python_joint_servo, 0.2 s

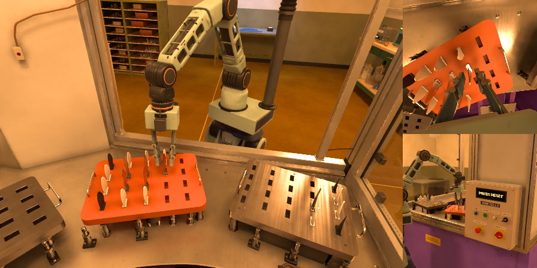R joints -6 27 0 95 5 52 -35, 563 69 155, 9 7 -99, -61 79 0, 30. Torso joints 421. Base. Camera 946 520 637, -66 -52 -54, -63 77 3
arm.servo_j([-0.097, 0.480, -0.001, 1.664, 0.079, 0.899, -0.604])
arm.gripper.move(0.030)
torso.move(0.421)
base.move(0.000, 0.000, 0.000)

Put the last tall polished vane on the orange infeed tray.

arm.servo_j([-0.098, 0.456, -0.001, 1.647, 0.076, 0.939, -0.598])
